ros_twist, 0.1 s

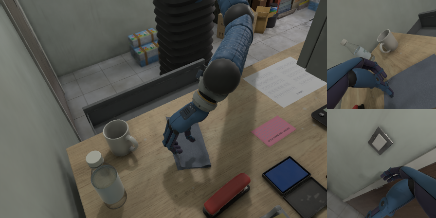R 844 87 516, 0 0 -100, 100 0 0, 116, tips 15 -27 139, 23 111 142, 6 111 142, -11 112 137. L 635 995 218, -1 1 -100, -99 12 1, 36, tips 15 -16 144, 23 -67 142, 6 -67 142, -11 -67 138. Camera 850 1355 777, -29 -65 -71, -87 48 -9

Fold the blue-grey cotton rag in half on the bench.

right_twist: {linear: {x: 0.000, y: 0.000, z: 0.000}, angular: {x: 0.00, y: 0.00, z: 0.00}}
right_gripper: {position: 0.116}
right_thumb: {thumb_x: 0.000, thumb_y: 0.000, thumb_z: 0.000}
right_index: {index_x: 0.000, index_y: 0.000, index_z: 0.000}
right_middle: {middle_x: 0.000, middle_y: 0.000, middle_z: 0.000}
right_ring: {ring_x: 0.000, ring_y: 0.000, ring_z: 0.000}
left_twist: {linear: {x: -0.035, y: -0.072, z: 0.006}, angular: {x: -0.05, y: 0.00, z: 0.70}}
left_gripper: {position: 0.036}
left_thumb: {thumb_x: 0.000, thumb_y: 0.000, thumb_z: 0.000}
left_index: {index_x: 0.000, index_y: 0.000, index_z: 0.000}
left_middle: {middle_x: 0.000, middle_y: 0.000, middle_z: 0.000}
left_ring: {ring_x: 0.000, ring_y: 0.000, ring_z: 0.000}
